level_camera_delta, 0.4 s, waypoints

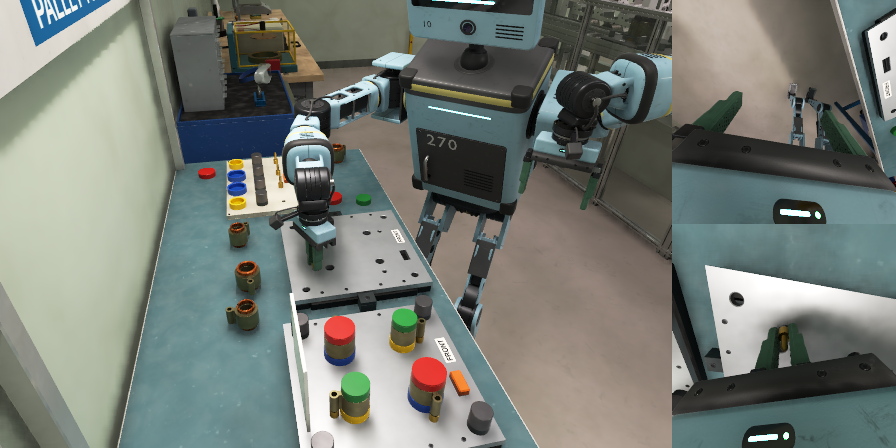R -52 655 833, 0 100 0, -55 0 83, 15. L 446 462 811, 0 100 0, -83 0 55, 110. Base. Camera 1589, 0 55 84, 100 0 0

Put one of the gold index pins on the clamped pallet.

R500509501501500500485 L500500500 B500500499
